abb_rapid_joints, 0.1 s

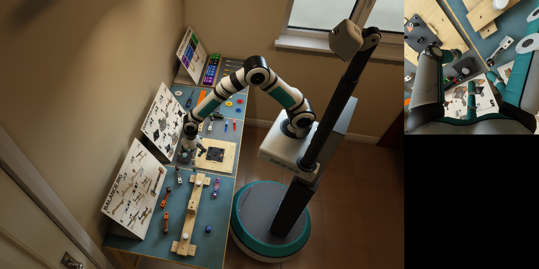R joints -33 39 104 1 37 10, 502 290 144, -1 0 -100, 92 38 0, 70, tips 0 -43 147, 117 -38 125, 25 34 147, -25 35 147, -112 -36 129. Torso joints 780. Base. Camera -18 1058 1378, 33 -56 -76, -86 -52 1
MoveAbsJ [-33.0,39.1,103.9,0.5,37.1,10.1], vmax, fine, tool0;
g_MoveTo 69.8;
Set_thumb [0.0,-43.3,146.7];
Set_index [117.1,-38.0,124.7];
Set_middle [25.2,34.5,146.9];
Set_ring [-25.1,34.5,146.9];
Set_little [-111.9,-36.3,129.3];
Set_torso [780.0];
Set_base [0.0,0.0,0.0];

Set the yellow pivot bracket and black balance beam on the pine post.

MoveAbsJ [-28.0,39.4,103.2,0.1,37.1,4.9], vmax, fine, tool0;
Set_index [117.5,-37.6,124.5];
Set_middle [24.7,34.7,146.8];
Set_ring [-25.2,34.5,146.9];
Set_little [-111.9,-36.2,129.4];
